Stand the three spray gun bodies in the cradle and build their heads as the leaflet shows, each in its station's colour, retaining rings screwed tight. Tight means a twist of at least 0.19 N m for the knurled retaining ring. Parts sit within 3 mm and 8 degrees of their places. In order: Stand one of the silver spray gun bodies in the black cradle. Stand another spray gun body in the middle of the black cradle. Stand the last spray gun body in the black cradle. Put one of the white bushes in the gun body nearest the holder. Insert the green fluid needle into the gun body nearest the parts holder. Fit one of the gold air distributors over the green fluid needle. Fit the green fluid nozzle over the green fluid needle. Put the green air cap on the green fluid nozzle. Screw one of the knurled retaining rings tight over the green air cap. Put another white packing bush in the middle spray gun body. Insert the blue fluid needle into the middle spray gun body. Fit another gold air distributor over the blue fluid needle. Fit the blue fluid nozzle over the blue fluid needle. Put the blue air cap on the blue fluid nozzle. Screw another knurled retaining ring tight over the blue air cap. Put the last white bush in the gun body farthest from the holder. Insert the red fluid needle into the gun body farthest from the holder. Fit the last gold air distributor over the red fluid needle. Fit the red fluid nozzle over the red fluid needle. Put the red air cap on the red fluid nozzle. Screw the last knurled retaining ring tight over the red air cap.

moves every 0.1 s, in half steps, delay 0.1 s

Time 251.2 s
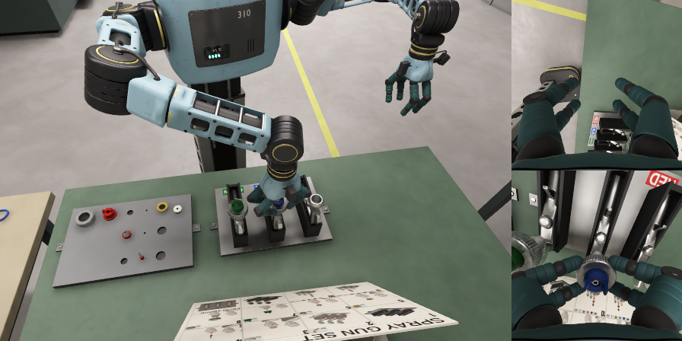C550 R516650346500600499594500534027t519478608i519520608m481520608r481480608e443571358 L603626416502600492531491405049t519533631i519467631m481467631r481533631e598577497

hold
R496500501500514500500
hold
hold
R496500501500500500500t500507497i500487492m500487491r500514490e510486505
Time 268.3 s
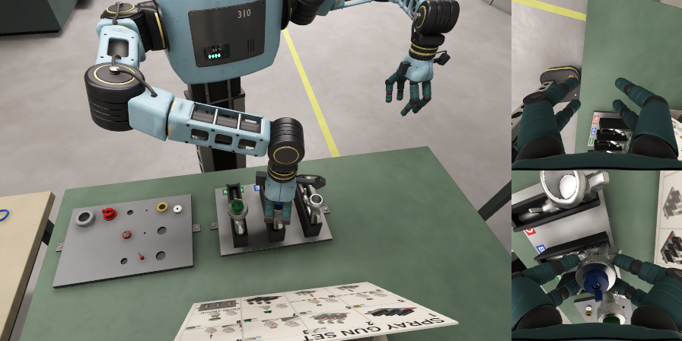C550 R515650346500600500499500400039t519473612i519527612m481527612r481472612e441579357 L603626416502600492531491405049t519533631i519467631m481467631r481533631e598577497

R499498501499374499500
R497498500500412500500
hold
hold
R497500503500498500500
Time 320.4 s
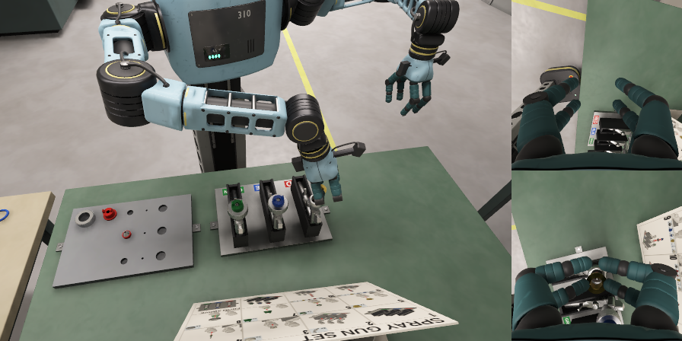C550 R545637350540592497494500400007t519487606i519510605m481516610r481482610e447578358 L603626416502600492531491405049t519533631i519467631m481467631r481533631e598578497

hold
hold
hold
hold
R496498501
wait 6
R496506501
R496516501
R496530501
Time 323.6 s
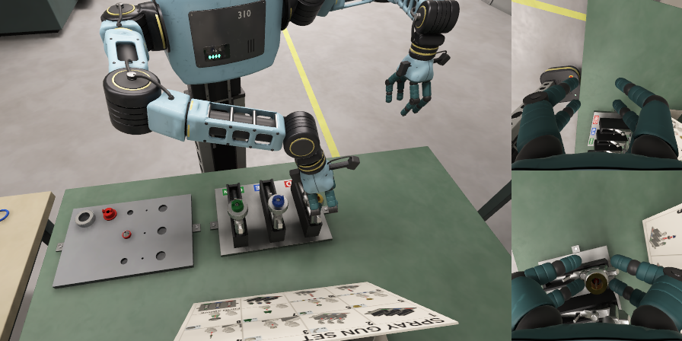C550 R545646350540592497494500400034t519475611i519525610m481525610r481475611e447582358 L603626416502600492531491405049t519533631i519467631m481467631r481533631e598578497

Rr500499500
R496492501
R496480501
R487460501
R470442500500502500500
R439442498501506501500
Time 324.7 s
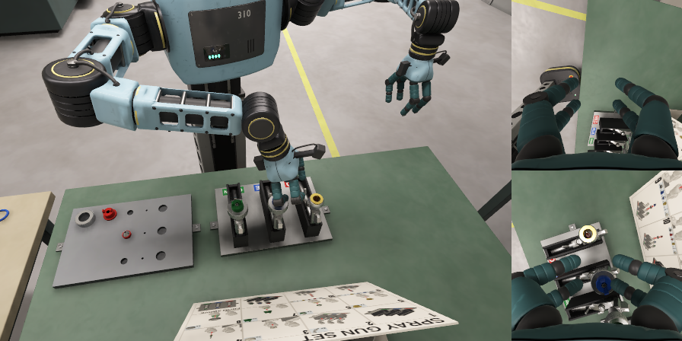C550 R522636348538592494486500401036t519474611i519526611m481526611r481474611e428576355 L603626416502600492531491405049t519533631i519467631m481467631r481533631e598578497

R363502494504512507500e386494519
R363502494502512509500e385498527
R362502492502514509500
R362506489502514509500
R362512489502514509500
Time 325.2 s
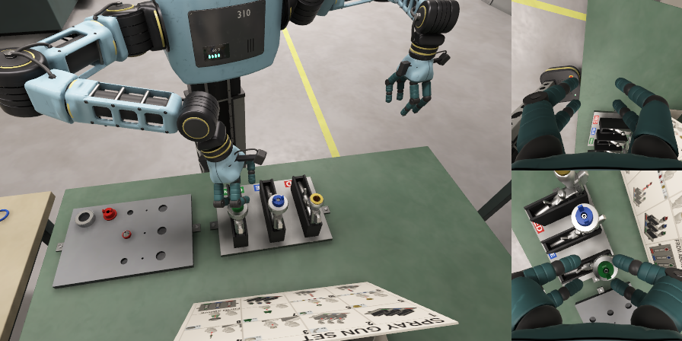C550 R493636345533594492476500403036t519474611i519526611m481526611r481474611e402574360 L603626416502600492531491405049t519533631i519467631m481467631r481533631e598577497

R363520491504512510500
R367530492505512509500
R370540493505514509500
R373550493504514507500
R374558491502514509500
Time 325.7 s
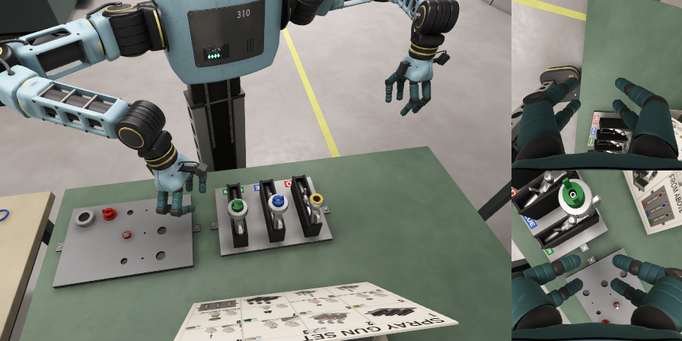C550 R464642343528596491467501406036t519474611i519526611m481526611r481474611e380579373 L603626416502600492531491405049t519533631i519467631m481467631r481533631e598577497

R376564493502512509500
R379566493502512509500
R381566493504514507500
R381568493502514509500
R393572494501512507500
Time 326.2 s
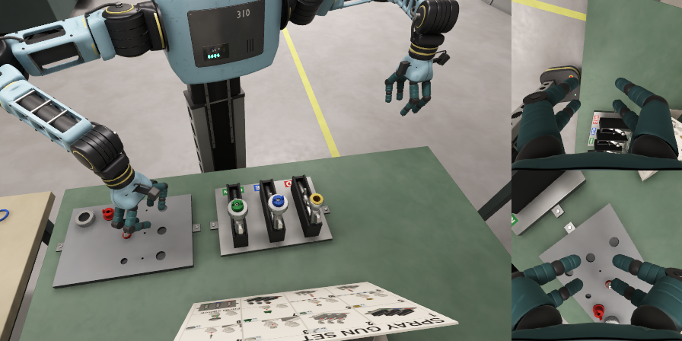C550 R438656341522597491458501409036t519474611i519526611m481526611r481474611e367583389 L603626416502600492531491405049t519533631i519467631m481467631r481533631e598577497

R410576495500510506500
R435572496501508504500
R462558499
R483538502
R494518503
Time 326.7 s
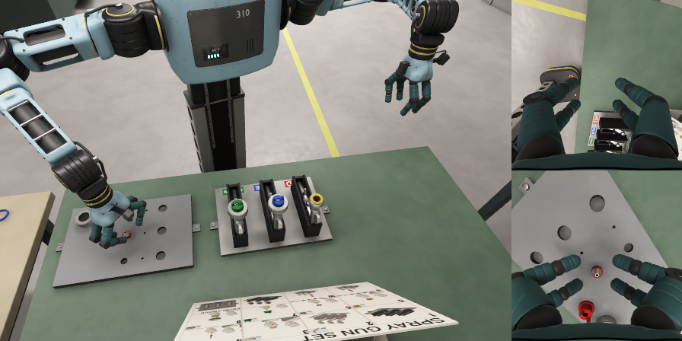C550 R422671340518598491452501412036t519474611i519526611m481526611r481474611e364584395 L603626416502600492531491405049t519533631i519467631m481467631r481533631e598577497

hold
hold
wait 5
R501500501
hold
R501500501
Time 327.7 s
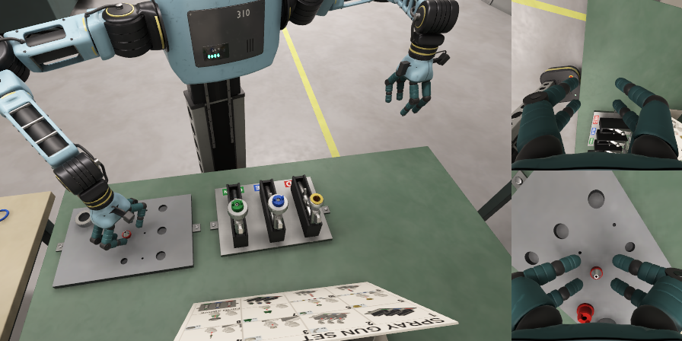C550 R422672340518598490452500412036t519474611i519526611m481526611r481474611e364585395 L603626416502600492531491405049t519533631i519467631m481467631r481533631e598577497

R501500501
hold
hold
hold
R499506501t500503498i500497498m500497498r500503498
R497512503
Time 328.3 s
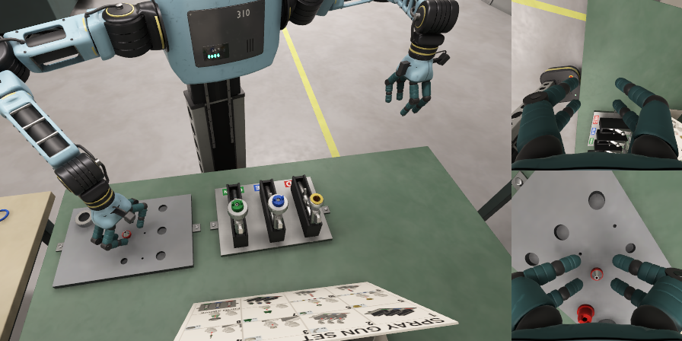C550 R422672340518598490452500412036t519474611i519526611m481526611r481474611e364585394 L603626416502600492531491405049t519533631i519467631m481467631r481533631e598577497

R498524504t500503499i500497499m500496499r500504499
R498530504t500505500i500495500m500495500r500504500
R499528501t500502500i500498500m500497500r500503500
R499520501t500505497i500493496m500493496r500507496
R499512501t500501499i500499499m500499499r500501499
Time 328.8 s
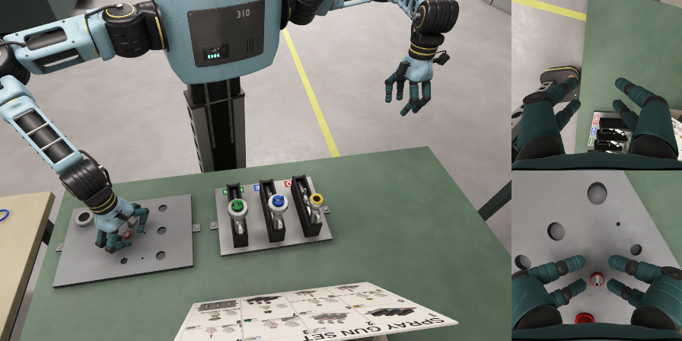C550 R422678340518598490452500412026t519480609i519521609m481521609r481479609e365585392 L603626416502600492531491405049t519533631i519467631m481467631r481533631e598577497

Rt500505497i500492496m500493496r500507496
Rt500499501i500500501m500500501r500500501
Rt500503499i500495498m500495498r500505498
Rt500498502i500503502m500503502r500498502
Ri500503502m500503502
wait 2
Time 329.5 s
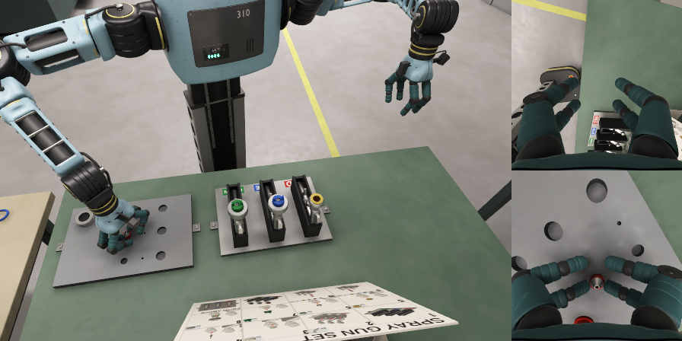C550 R422679340518598490452500412020t519482608i519517608m481517608r481483608e366585392 L603626416502600492531491405049t519533631i519467631m481467631r481533631e598577497

Rr500499501
Rt500505500i500495500m500495500r500504500
Ri500495500r500504500
Rt500505500r500505500
Rt500505500i500495500m500495500r500505500
Rt500501500i500499500m500499500r500501500
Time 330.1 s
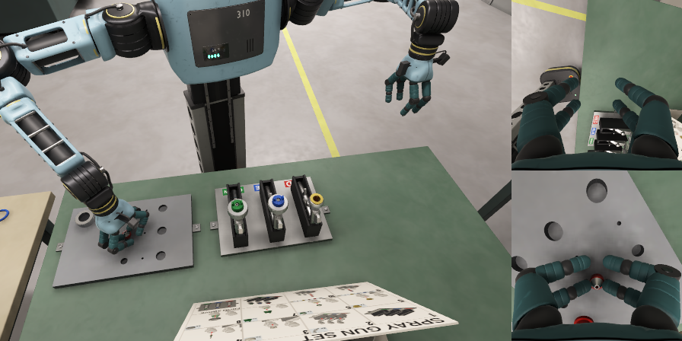C550 R422679340518598490452500412012t519486609i519514609m481514609r481486609e366585392 L603626416502600492531491405049t519533631i519467631m481467631r481533631e598577497

Rt500504498i500494497m500494497r500506497
Rt500507494i500488491m500487490r500513490
Rt500511491i500484486m500482485r500518485
Rt500507494i500488491r500517486
Rt500502498i500496497m500485488r500515488
Rt500499501i500501501m500489492r500510492
Rt500496503i500506504m500494496r500506496
R499498501t500494504i500509505m500498499r500502499
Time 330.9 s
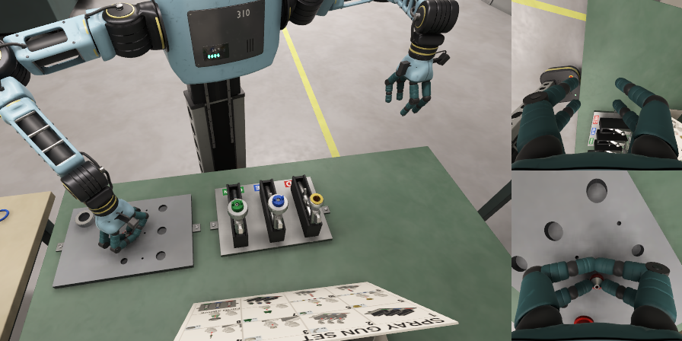C550 R422679340518598490452500412000t519493604i519505603m481514609r481487609e366585392 L603626416502600492531491405049t519533631i519467631m481467631r481533631e598577497

Ri500507504
R499496501t500500499i500500499m500494496r500506496
R500494503t500506496i500492494m500488491r500512491
R500492503t500510492i500485488m500482485r500517485
R500484503t500509493i500486489m500481483r500519483
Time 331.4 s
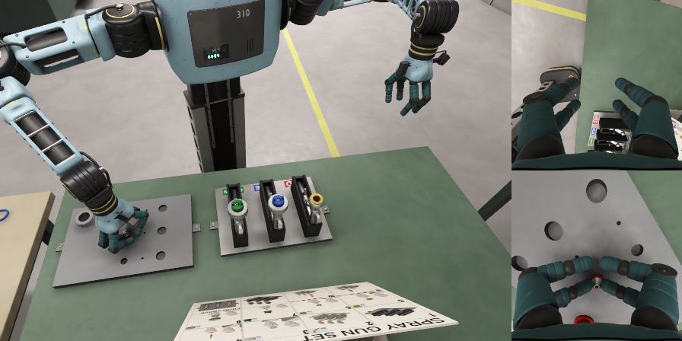C550 R422678340518598490452500412004t519490606i519509605m481514609r481487609e366585392 L603626416502600492531491405049t519533631i519467631m481467631r481533631e598577497

R501470501t500504497i500493495m500482484r500518484
R504444502t500501499i500498499m500485488r500515488
R513420502t500498501i500503502m500489492r500510492
R539408505500498500500t500495503i500507504m500494496r500505496
R572406506500496500500t500494504i500509506m500498499r500502499
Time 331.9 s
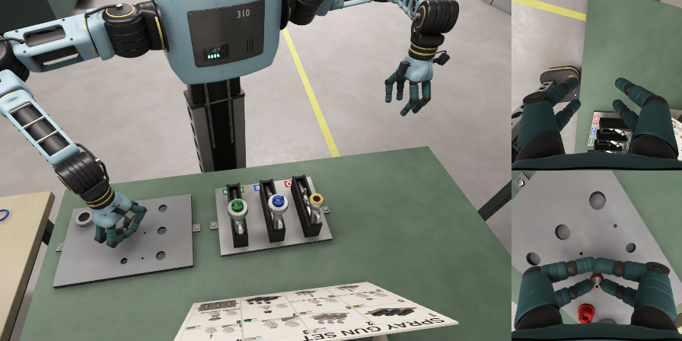C550 R423670340518598490452500412000t519492605i519505603m481513609r481487609e364584395 L603626416502600492531491405049t519533631i519467631m481467631r481533631e598577497

R597412507500494500500t500497502i500505503m500496497r500504497
R610418506500494500500t500503498i500497498m500491493r500509493
R614422508t500508494i500488491m500485488r500515488
R614424511501494499500t500511491i500485486m500481482r500519482
R615426512501494499500t500507495i500490492m500481484r500518484e563480420 Le500502500
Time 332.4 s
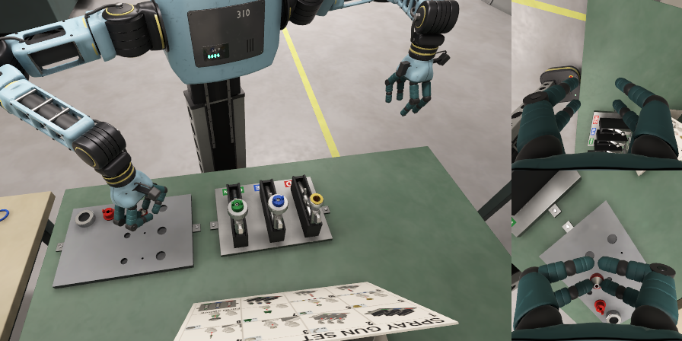C550 R443651341518598490455500411000t519491605i519507604m481513609r481487609e369583386 L603626416502600492531491405049t519533631i519467631m481467631r481533631e598577497

R618428512501494499500t500502498i500497498m500485487r500515487
R621436510500494500500t500499501i500502502m500489492r500511492
R624446510500494500500t500496502i500506504m500493495r500507495
R628458512499494499500t500493504i500510506m500498499r500502499
R632468513499494499500e617476436
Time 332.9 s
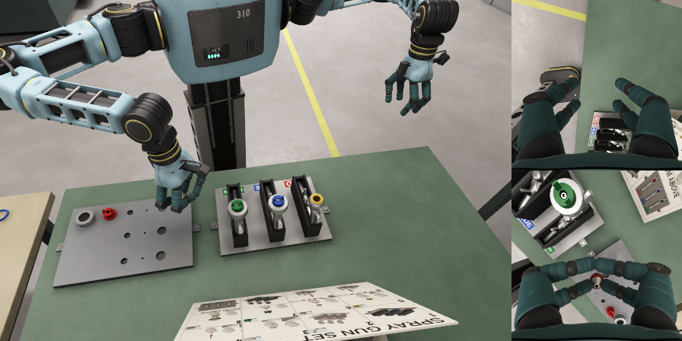C550 R469637343518598492459500409000t519492605i519506603m481513609r481487609e385578369 L603626416502600492531491405049t519533631i519467631m481467631r481533631e598578497

R634480512499494499500t500499500i500501500m500493495r500506495
R637490512500494497500t500507495i500490493m500487490r500513490
R637496512t500512490i500483485m500481482r500519482
R635498511500496497500t500511491i500484486m500479480r500521480
R635500511499494499500t500506495i500492494m500480482r500519482
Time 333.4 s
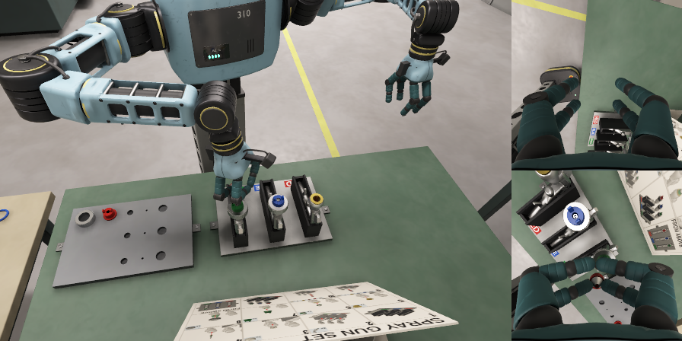C550 R499632345518598493462500407000t519492604i519505602m481513609r481487609e412575357 L603626416502600492531491405049t519533631i519467631m481467631r481533631e598578497

R634500512t500502498i500497499m500483486r500516486
R634500512497494497500t500499500i500501501m500487490r500513490
R633500510t500496502i500505503m500492494r500508494
R623508508497494497500t500494503i500509505m500496497r500503497
R609518508t500494504i500509506m500498499r500502499
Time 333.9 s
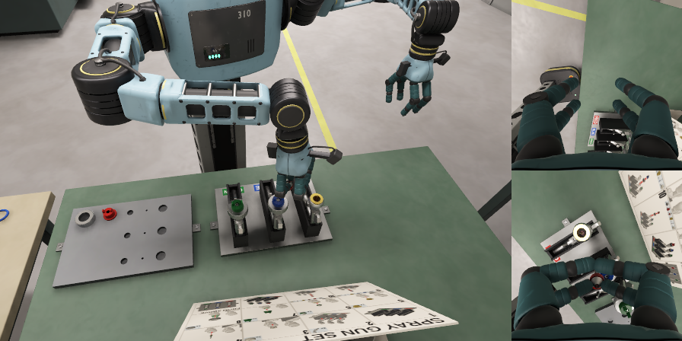C550 R529632347518598494466500406000t519491605i519505602m481513609r481487609e442576357 L603626416502600492531491405049t519533631i519467631m481467631r481533631e598578497

R573528504t500500501i500502501m500493495r500507495
R538530501t500507495i500491494m500486489r500514490
R510524499t500513489i500483485m500480481r500520482
Rm500479480r500521481
Rt500505496i500493495m500481483r500519483
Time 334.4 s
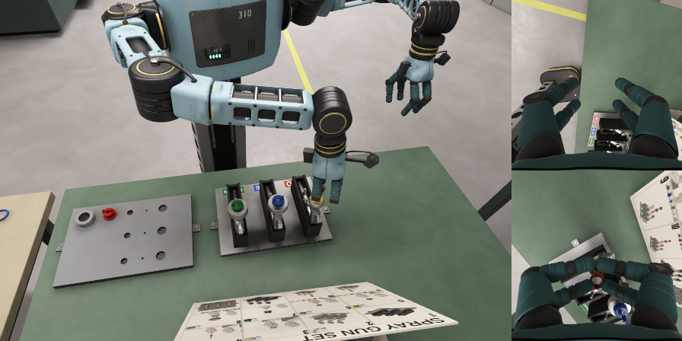C550 R545637349518598494468500405000t519493604i519504602m481513609r481487609e458579363 L603626416502600492531491405049t519533631i519467631m481467631r481533631e598578497

Rt500501499i500499500m500485488r500515488
Rt500498501i500503502m500489492r500511492
Rt500495503i500507504m500493496r500506496
Rt500493504i500510506m500498499r500502499
Rt500496502i500506504m500496497r500504498
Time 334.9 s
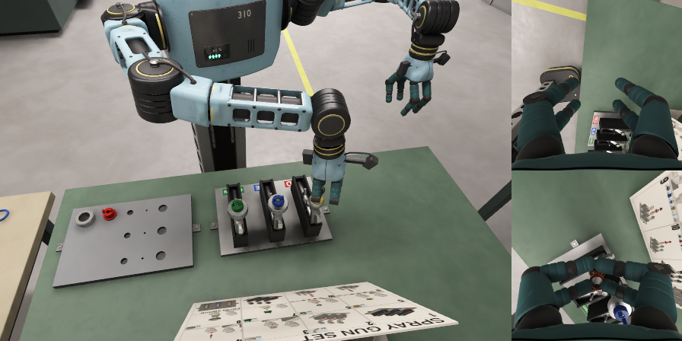C550 R545638348519598493468500405000t519491605i519506603m481513609r481487609e458579363 L603626416502600492531491405049t519533631i519467631m481467631r481533631e598578497

Rt500503498i500497498m500490493r500510493
Rt500509493i500487490m500484487r500516487
Rt500512490i500483485m500479480r500521481
Rt500508494i500488490m500480481r500520481
Rt500504497i500495497m500482484r500518484
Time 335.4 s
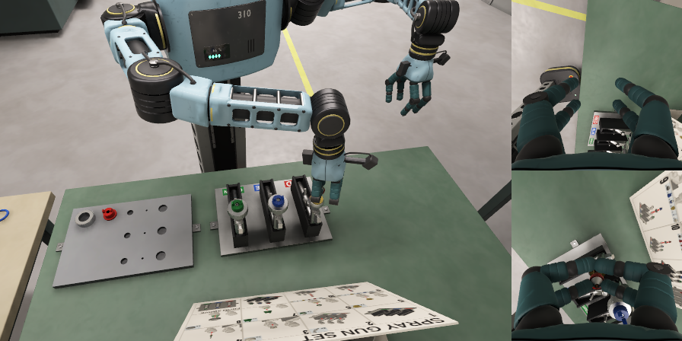C550 R545638348519598493468500405000t519493604i519504601m481513609r481487609e458579363 L603626416502600492531491405049t519533631i519467631m481467631r481533631e598578497

Rt500501499i500500501m500486488r500514489
Rt500497501i500504503m500490493r500510493
Rt500495503i500508504m500494496r500505496
Rt500493504i500510506m500498499r500502499
R496498501t500497502i500505503m500496497r500504497
R493498501t500503497i500496497m500490492r500510492
Rt500510492i500486489m500483486r500517486
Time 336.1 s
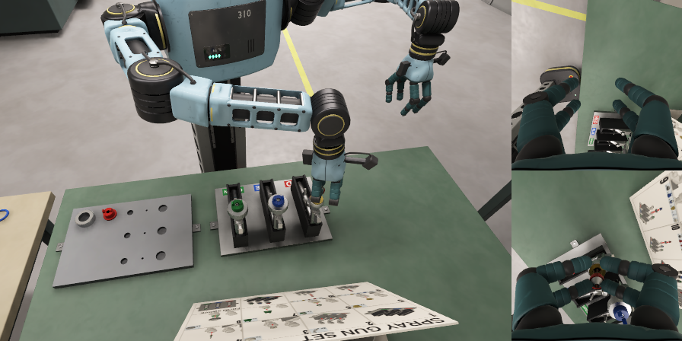C550 R545638348519598493468500405010t519487608i519512607m481513609r481487609e458579363 L603626416502600492531491405049t519533631i519467631m481467631r481533631e598578497

Rt500512490i500483485m500479480r500521480
Rt500508494i500488491r500520481
Rt500504496i500495497m500482483r500518484
Rt500501499i500499501m500485488r500515489
R499500501499500496500t500498501i500503503m500489492r500511493
R496500501496500493500t500495503i500508505m500494496r500506496
R496508501496500490500t500493504i500511506m500498499r500502499
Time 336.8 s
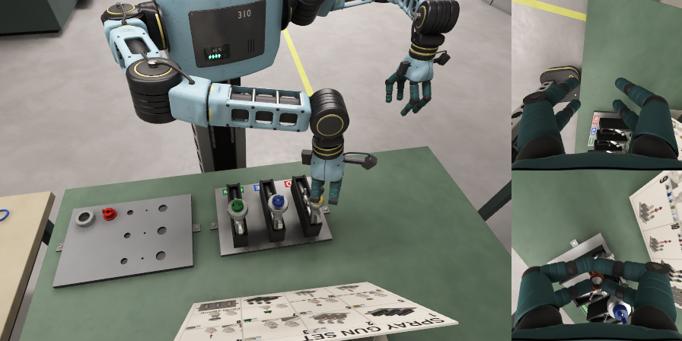C550 R544638348520598493468500405000t519492605i519504602m481513609r481487609e457579362 L603626416502600492531491405049t519533631i519467631m481467631r481533631e598578497

R496522501496498493500t500497502i500506503m500496497r500504497
R496530501497498494500t500503498i500497498m500490493r500509493
R497528503t500509493i500487490m500484487r500516487
R497522503t500512489i500483484m500479480r500521480
R497516503t500508493i500488490m500480481r500520481
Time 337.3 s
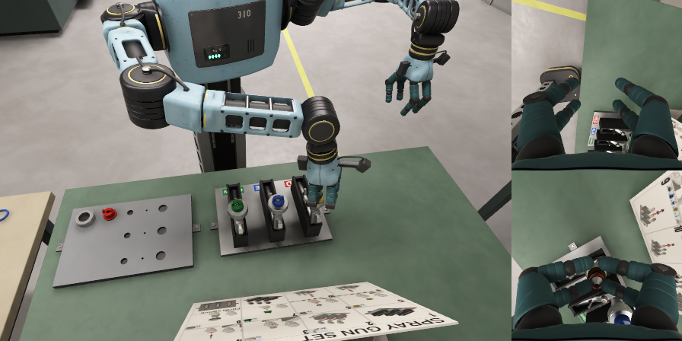C550 R544642348525596491468499405000t519491605i519507604m481513609r481487609e454582361 L603626416502600492531491405049t519533631i519467631m481467631r481533631e598578497

R497512503t500504497i500495497m500482484r500518484
Rt500501499i500500501m500486488r500514489
Rt500497501i500504503m500490493r500510493
Rt500494503i500508505m500495496r500505496
Rt500493504i500510506m500498499r500502499
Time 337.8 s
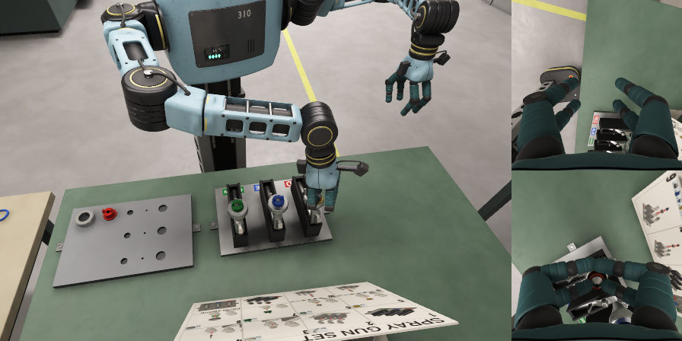C550 R544645348525596491468499405000t519492605i519505602m481513609r481487609e454583361 L603626416502600492531491405049t519533631i519467631m481467631r481533631e598578497

Rt500497502i500505503m500496497r500504497
Rt500499501i500503502m500497498r500503498
Rt500495501i500506501m500503499r500497499
Rt500489502i500512503m500510501r500490501
Rt500488502i500513502m500512501r500488501
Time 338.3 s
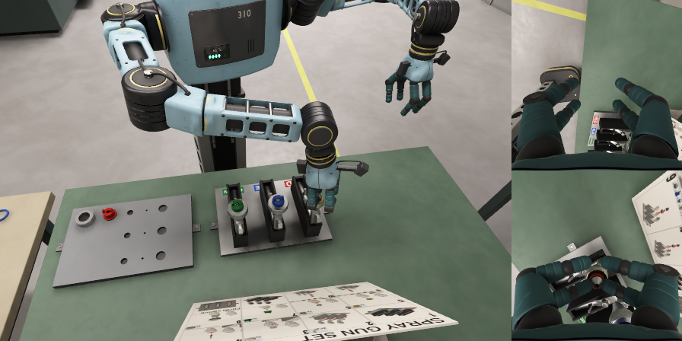C550 R544645348525596491468499405012t519486608i519513607m481514609r481486609e454583361 L603626416502600492531491405049t519533631i519467631m481467631r481533631e598578497

hold
hold
Rt500499500i500501500
hold
R497492500
R497480500
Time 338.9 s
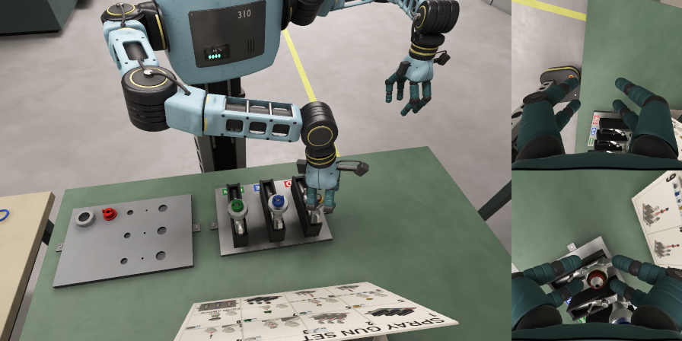C550 R544645348525596491468499405035t519474610i519525609m481525610r481475610e454583361 L603626416502600492531491405049t519533631i519467631m481467631r481533631e598578497

R483466502501500499500e485476495
R459452505501498499500e460468485
R426456507501496499500
R395470508501494499500
R373486508501492499500
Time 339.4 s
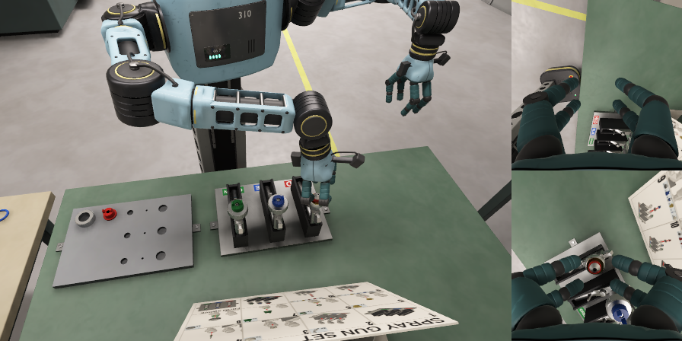C550 R539638349526596491469500405035t519474610i519525609m481525610r481475610e448578359 L603626416502600492531491405049t519533631i519467631m481467631r481533631e598578497

R365496508500492500500
R361500509501492501500
R362500511501492501500
R362500511501492501500
R362502511501492501500
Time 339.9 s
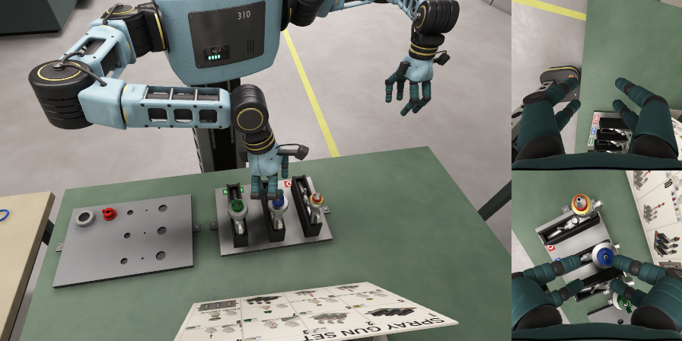C550 R511636350528596492475500403035t519474610i519525609m481525610r481475610e419577356 L603626416502600492531491405049t519533631i519467631m481467631r481533631e598578497

R361504509501492501500
R361508509501492501500
R362516511501492501500e374512566
R365522511501492501500e382512578
R368530511501492501500e390514587
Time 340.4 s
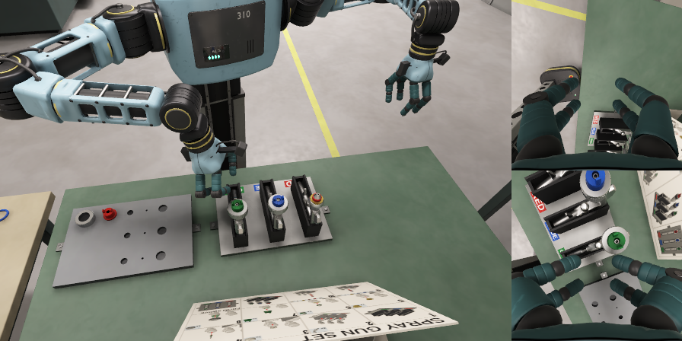C550 R482637352529596494481499402035t519474610i519525609m481525610r481475610e390579365 L603626416502600492531491405049t519533631i519467631m481467631r481533631e598578497

R368538511501492501500
R369544510501492501500
R372548510501492501500
R372550510501492501500
R373552511500492500500
